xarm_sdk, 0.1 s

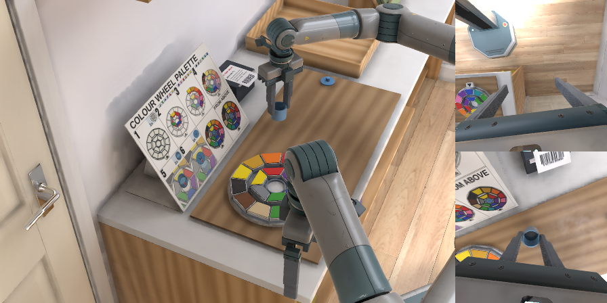R 685 -262 93, 0 0 -100, -57 -82 0, 46. L 404 446 334, 0 0 -100, 0 100 0, 128. Base. Camera 236 1160 1302, 29 -67 -68, -93 -38 -3
right.set_servo_cartesian([684.7, -262.1, 93.2, -179.9, -0.2, -34.8])
right.set_gripper_position(307)
left.set_servo_cartesian([404.2, 446.3, 333.7, 180.0, -0.1, -179.9])
left.set_gripper_position(850)
base.move(0.0, 0.0, 0.0)

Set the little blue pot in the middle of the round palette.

right.set_servo_cartesian([658.3, -175.9, 93.3, -179.9, 0.1, -34.8])
right.set_gripper_position(249)
left.set_servo_cartesian([404.2, 446.8, 333.5, 180.0, -0.1, -179.9])
